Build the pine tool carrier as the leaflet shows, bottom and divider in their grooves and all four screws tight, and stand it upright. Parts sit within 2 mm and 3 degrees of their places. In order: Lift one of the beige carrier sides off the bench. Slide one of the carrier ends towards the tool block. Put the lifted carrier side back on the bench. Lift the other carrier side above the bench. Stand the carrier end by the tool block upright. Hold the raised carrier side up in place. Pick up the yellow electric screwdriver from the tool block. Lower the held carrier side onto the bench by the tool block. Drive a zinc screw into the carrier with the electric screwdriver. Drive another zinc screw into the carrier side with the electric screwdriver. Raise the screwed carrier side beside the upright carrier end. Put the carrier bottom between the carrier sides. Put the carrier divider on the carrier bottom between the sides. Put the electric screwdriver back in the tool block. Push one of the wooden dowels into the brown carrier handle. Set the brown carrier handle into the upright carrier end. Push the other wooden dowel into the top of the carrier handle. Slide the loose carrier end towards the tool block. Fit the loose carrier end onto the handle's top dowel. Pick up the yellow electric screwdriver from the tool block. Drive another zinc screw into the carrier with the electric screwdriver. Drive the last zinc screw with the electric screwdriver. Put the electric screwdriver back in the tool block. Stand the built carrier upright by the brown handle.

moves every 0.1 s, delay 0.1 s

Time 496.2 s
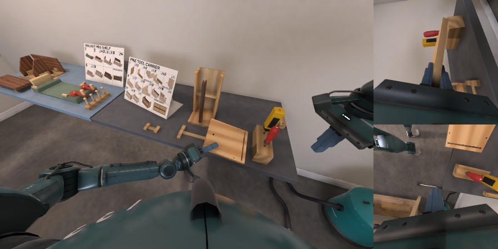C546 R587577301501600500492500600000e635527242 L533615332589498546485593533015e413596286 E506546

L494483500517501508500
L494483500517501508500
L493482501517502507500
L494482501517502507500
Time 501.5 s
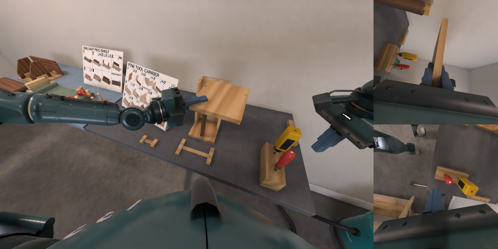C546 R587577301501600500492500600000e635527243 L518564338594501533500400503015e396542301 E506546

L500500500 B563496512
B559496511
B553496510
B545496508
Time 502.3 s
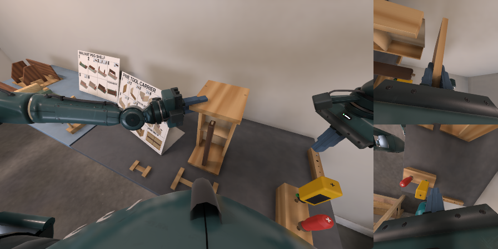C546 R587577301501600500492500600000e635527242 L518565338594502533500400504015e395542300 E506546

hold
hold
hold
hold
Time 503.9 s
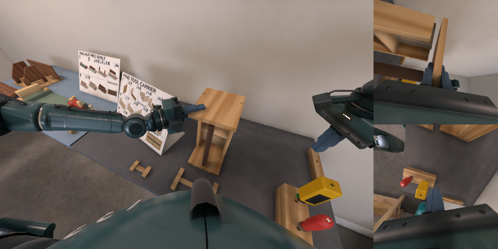C546 R587577301501600500492500600000e635527242 L517573338594501533500400503015e396548301 E506546

L500502500
L500501500
hold
hold
hold
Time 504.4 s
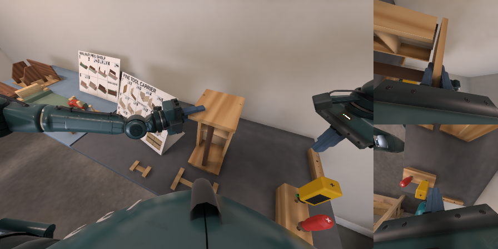C546 R587577301501600500492500600000e635527242 L517574338594502533500400504015e396548301 E506546

hold
L501500499500501499500
L501501499
L501501499
L500501499
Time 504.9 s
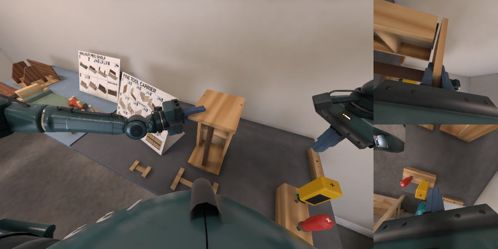C546 R587577301501600500492500600000e635527242 L518574338595501532500400504015e396548301 E506546

L500501499
L500501500501500500500
L500501500
L500501500
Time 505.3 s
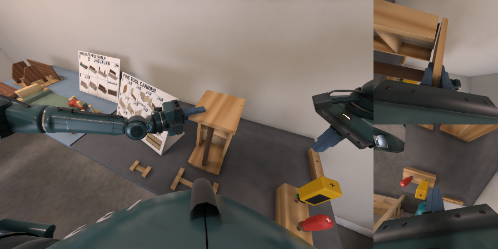C546 R587577301501600500492500600000e635527242 L518575338595501532500400503015e396549301 E506546

L500501499
L500501499
L500502500
L500502500
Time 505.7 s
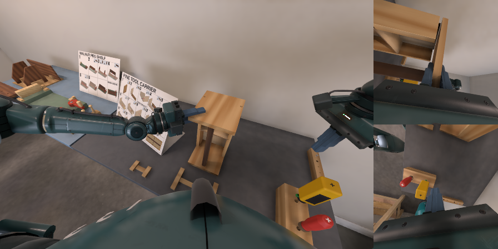C546 R587577301501600500492500600000e635527242 L518576338595501532500400503015e396549301 E506546

L500502500
L500502500
hold
hold
R498497501500501500500
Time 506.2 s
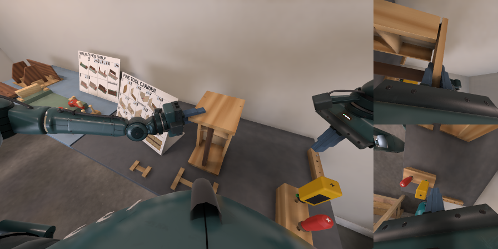C546 R587577301501600500492500600000e635527242 L518576338595501532500400503015e396550301 E506546

R494494503500503500500
R489488505500506500500
R485484507500508500500
R478482510500510500500
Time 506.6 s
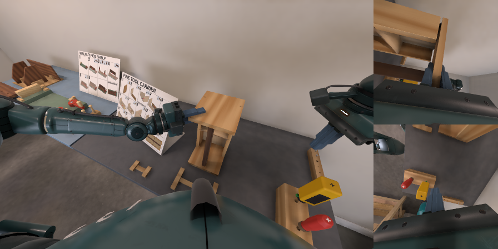C546 R583573303501600500498500600000e633523247 L518576338595501532500400503015e396550301 E506546

R471483513500511500500
R466487515500511500500
R464491516500510500500e479475530 L499501501
R462497517500510501500
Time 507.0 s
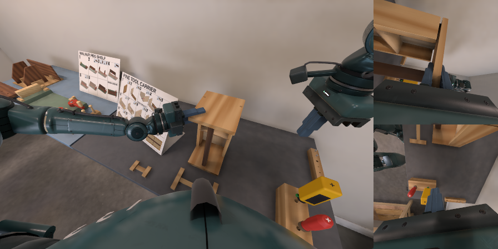C546 R571567308502600500514500599000e626513259 L518576338595501532500400503015e396550301 E506546

R460501518501509501500
R458502519501509500500 L500502500
R457501519500509500500e467482533
R458501518500508501500
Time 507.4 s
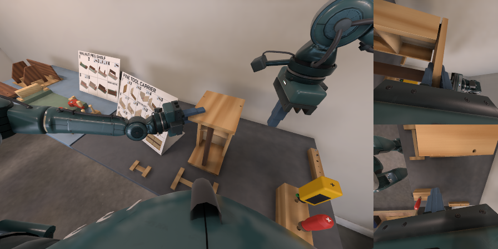C546 R554567316502600500527500596000e613505274 L518576338595501532500400503015e396549301 E506546

R460502517500508501500
R464502516501507500500
R466502516501506500500 L499502500
R470503514500504501500e472496517
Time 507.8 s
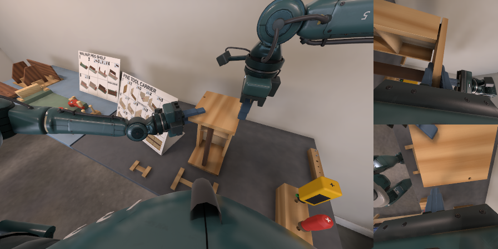C546 R537568323502600500538500592000e599502285 L518576338595501532500400503015e396550301 E506546

R474505512500503501500
R480507510 L500502500
R484508508500502500500
R490508505
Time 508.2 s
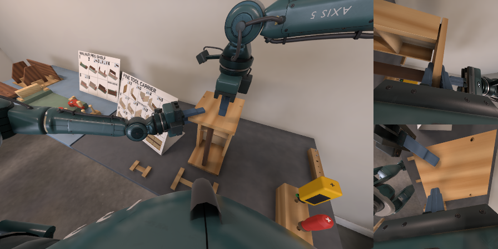C546 R527570328501600499542500591000e590502290 L518576338595501532499400503015e396550301 E506546

R494507503
R498506501
hold
R500502500
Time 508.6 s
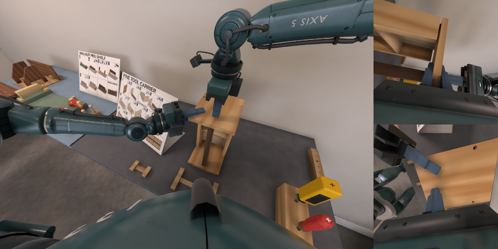C546 R524573329501600499543500590000e589503292 L518576338595501532499400503015e396550301 E506546

hold
hold
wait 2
R500501500
R500503500
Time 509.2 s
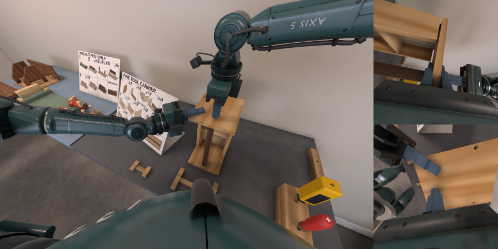C546 R524573329501600499543500590000e588503292 L518576338595501532499400503015e396550301 E506546

R500503501
R500503501
R500503500 L499503500
R500503499
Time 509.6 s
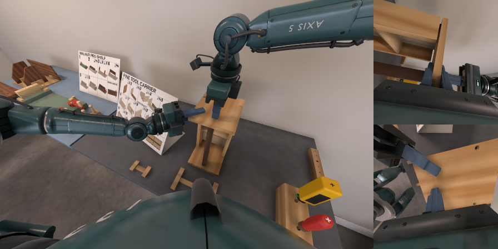C546 R524575329501600499543500590000e588503292 L518576338595500532499400503015e396550301 E506546

R500503500
R500503501 L500503500
R500504501 L500503500
R500505500 L500503500
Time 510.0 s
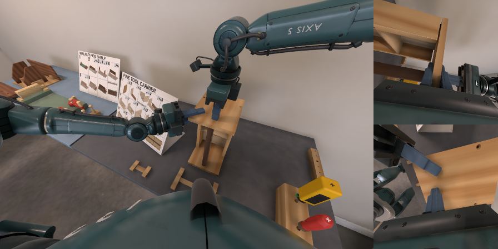C546 R524575329501600499543500590000e588504292 L517577338595501532500400503015e396550301 E506546

R500506500
R500507500 L500502501
R500507501 L500502501
R500508500500500500500
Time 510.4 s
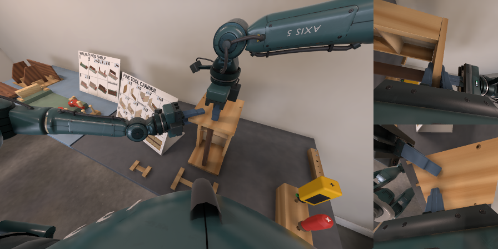C546 R524576329501600499543500590000e589504293 L517577338595501532500400503015e397550302 E506546

R500509500 L500501500
hold
hold
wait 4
R500510500
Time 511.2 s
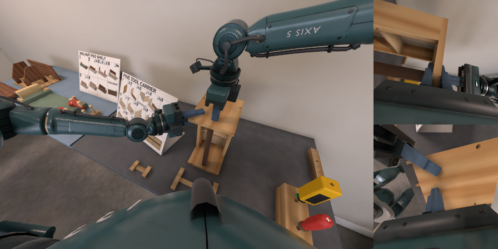C546 R524576329501600500543499590000e589504293 L517577338595501532500400503015e397550302 E506546

R500513500
R500516501
R500518501
R500519501
R500520500 L501501500
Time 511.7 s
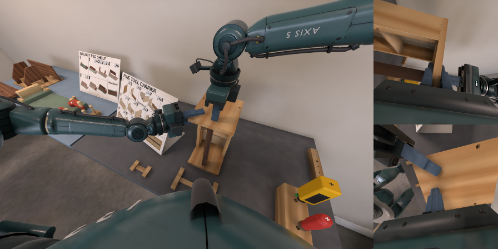C546 R524576330501600501543499590000e589504293 L517577339595501532500400503015e397550302 E506546

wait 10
E492500
E468499
E436498
E408497
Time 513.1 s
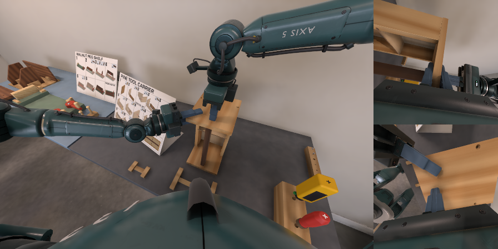C545 R518576331502600501537499593000e584504299 L510577339592501539500400503015e392550295 E502546

E397497
E408497
E437498
hold
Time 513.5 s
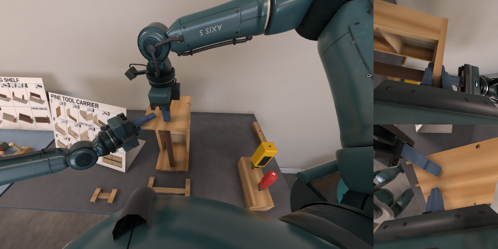C545 R477577329501600501497499600000e551505326 L467578334569501572499400503015e376550246 E479545

hold
hold
hold
hold
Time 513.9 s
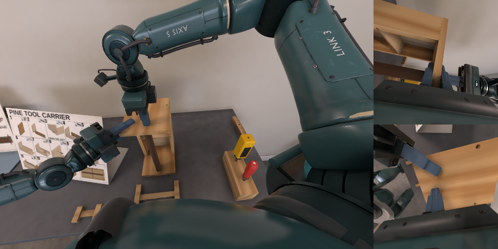C545 R469577327501600501489499599000e543505329 L459578331564501577498400503015e375551236 E474545

hold
R500518501
R500515501
R501509500499500500500
R502501500500500500540
R506493500500500500540
R511485500500500500540 L499501500500501500517
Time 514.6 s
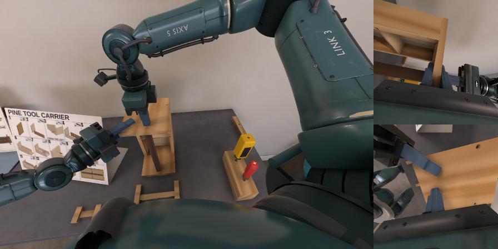C545 R471576326502600501490499599000e545504328 L460577330564501577498400503015e375550236 E474545

R518482499500500501540 L500501500
R526486500500500501540 L500500501500500500500
R535492500500499500540
R541497501500499500540e541500496
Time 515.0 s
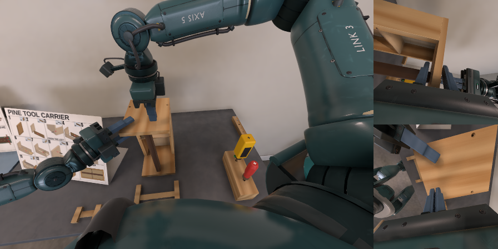C545 R480570326500600501489499599011e557502327 L459578330564502577498400503032e375550236 E474545

R544499501500500500540
R544499500499500500540
R544499499
R545500498
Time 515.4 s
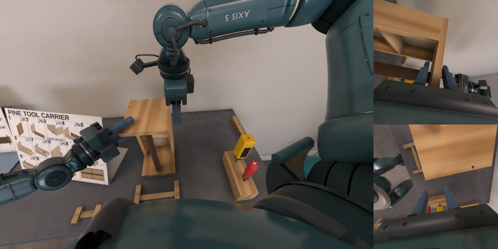C545 R498569326500600501489499599047e577505324 L459578330564501577499400503032e375550236 E474545

R545503499500499500500e544515485
R544507501
R543511502
R543515501499500499500
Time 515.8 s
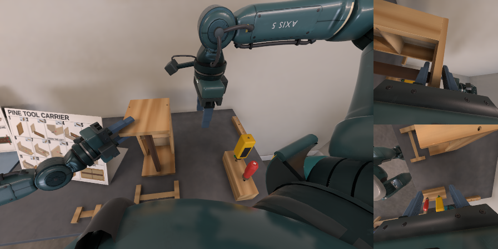C545 R517571326499600501488499599065e596514317 L459578330564501577498400503032e375550236 E474545

R543517501
R543517501
R542517501
R542518501
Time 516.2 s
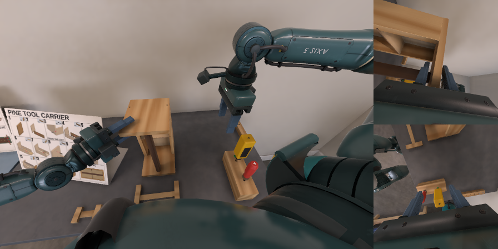C545 R536577326499600500488500599065e612530307 L459578330564501577498400503032e375550236 E474545

R538518501
R532518502
R524519502
R519519502
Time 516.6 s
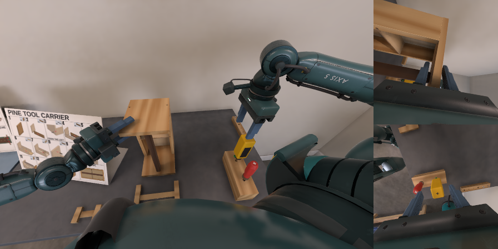C545 R551585327499600500488500599065e621544295 L459578330564501577499400503032e375550236 E474545

R513517501
R508513501
R503509501
R501506501
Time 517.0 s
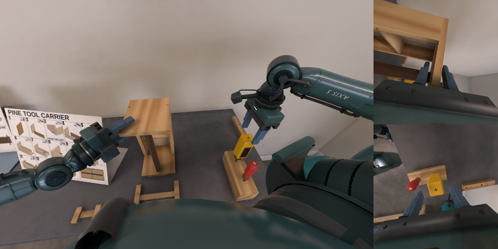C545 R556592328500600500488500599065e622547291 L459578330564501577499400503032e375550236 E474545

hold
R500501500
hold
hold
R500502500
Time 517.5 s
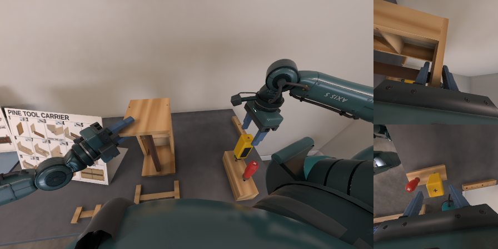C545 R556593328500600500488500599065e622548291 L459578330564501577498400503032e375550236 E474545

R501504500
R501508500
R501511500
R501515500
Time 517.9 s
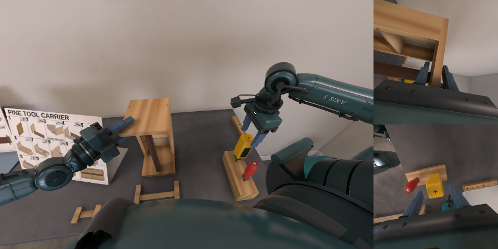C545 R556596328500600500488500599065e623548290 L459578330564501577498400503032e375550236 E474545

R501517500
R501519500
R501519500e501496499
R500518499
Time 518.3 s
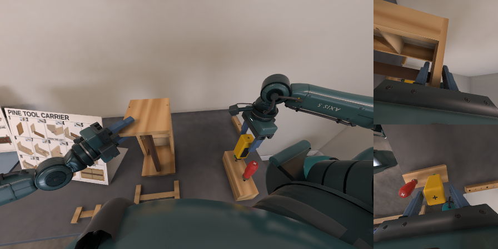C545 R557604328500600500488500599065e623547289 L459578330564501577498400503032e375550236 E474545

R499517499
R499516500
R500515500
R500512500
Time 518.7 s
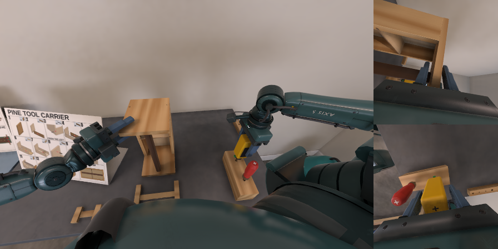C545 R556611328500600500488500599065e623546290 L459578330564501577498400503032e375550236 E474545

R500510500
R500507500
R500504500e499495502
hold
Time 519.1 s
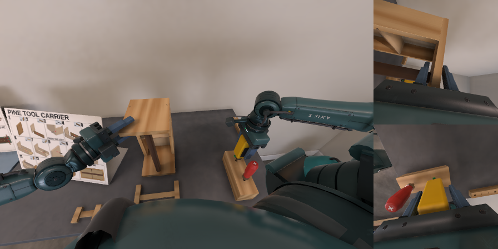C545 R556614327500600500488500599065e623546290 L459578330564501577499400503032e375550236 E474545

hold
hold
R500500500
R500500500500500500487
R499500500
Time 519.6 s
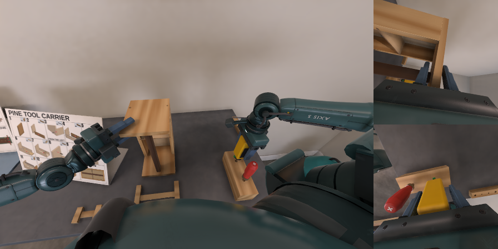C545 R557615328500600500488500599064e623546291 L459579330564501577498400503032e375551236 E474545

R499500500500500500460
R499500500500500500460
R500500500500500500460
R500500500500500500490
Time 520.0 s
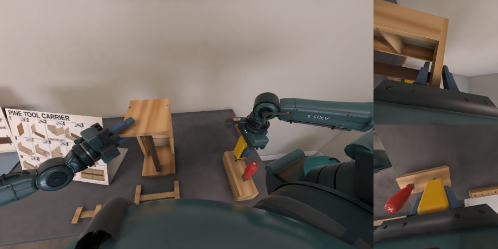C545 R556615328500600500488500599042e622545291 L459579330564501577498400503032e375551236 E474545

R500500500500500500490
R500500500500500500490
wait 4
R500498500
R500496500
R500491500
R500487500
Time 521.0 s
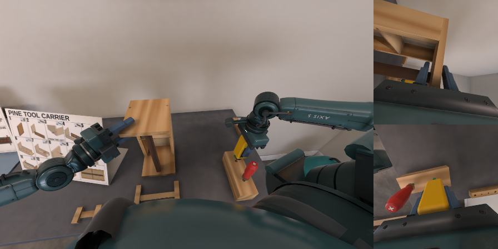C545 R556613327500600500488500599042e623546291 L459579330564502577498400503032e375551236 E474545

R501483500
R501479500
R501477499
R501476499
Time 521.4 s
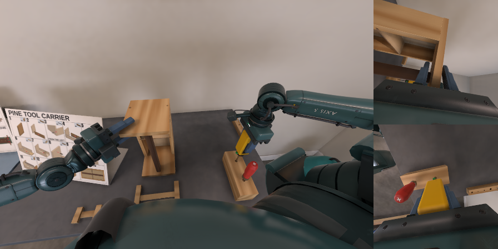C545 R557605327500600500488500599042e623546289 L459579330564501577498400503032e375551236 E474545

R500476500
R500478501
R501480502
R502481505
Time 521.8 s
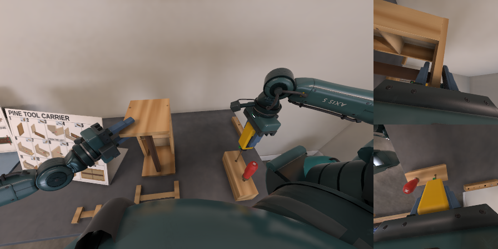C545 R557596328500600500488500599042e623546289 L459579330564501577498400503032e375551236 E474545

R503484512
R505488518
R507493525
R509496529501501499500
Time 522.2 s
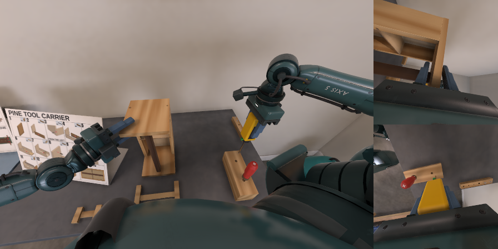C545 R559591335500600499488501599042e622544292 L459579330564501577498400503032e375551236 E474545

R510497531
R510498531
R510499532
R510499532
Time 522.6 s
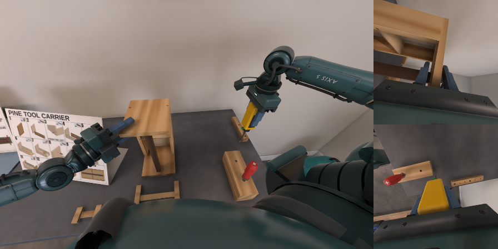C545 R563591348501600500489500599042e620541297 L459579330564501577498400503032e375551236 E474545

R510501534501501499500
R511503537
R512505539
R513505540
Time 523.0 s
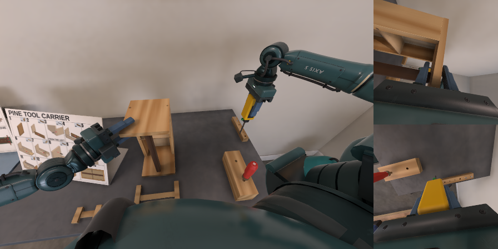C545 R568592364501600500490500599042e615538304 L459579330564502577498400503032e375551236 E474545

R513505540
R513505541
R513506541
R513507541
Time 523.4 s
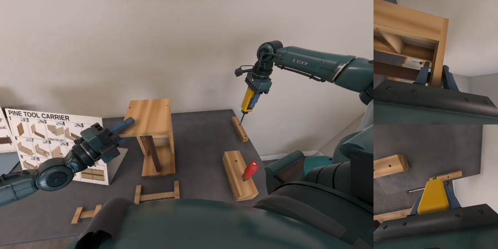C545 R574595382501600500490500599042e608536313 L459579330564502577499400503032e375551236 E474545

R512508538e475495523
R510509533
R508508528
R505509521
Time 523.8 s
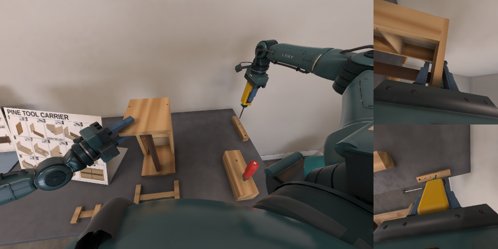C545 R578598396501600500490500599042e597534323 L459577330564502577498400503032e375550236 E474545

R502509514
R501507508 L500500499
R500504504
R500502502
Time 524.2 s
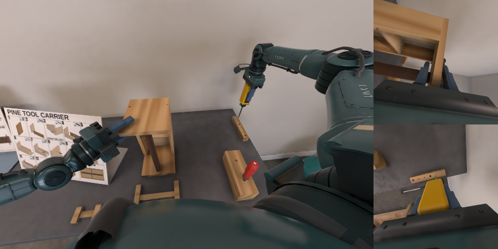C545 R579602401502600501490500599042e592536326 L459577330564502577498400503032e375550236 E474545

R500501501
hold
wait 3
R500500500
R501501500
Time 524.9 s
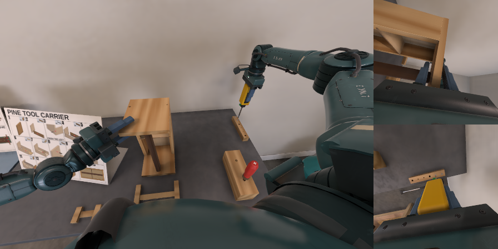C545 R579602401502600501490499599042e592536326 L459578330564502577498400503032e375550236 E474545

R501502500
R501502499
R500501499
hold
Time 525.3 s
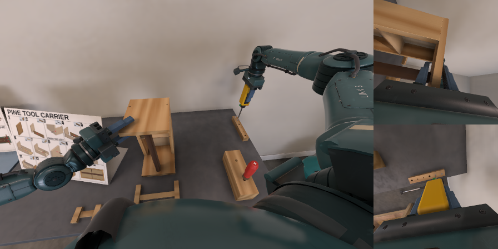C545 R579603401501600501490499599042e592536326 L459578330564502577498400503032e375550236 E474545

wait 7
R500498500
hold
R500497500
hold
